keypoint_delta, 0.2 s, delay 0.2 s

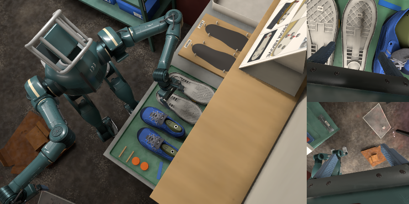R -704 1278 25, 0 100 0, -81 0 -59, 110. L -61 1401 519, 26 94 -22, -63 0 -78, 110. Base. Camera 1515, -12 93 34, 99 12 0

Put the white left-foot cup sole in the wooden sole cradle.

R500500500 L500505500516499497498499511 B500500500
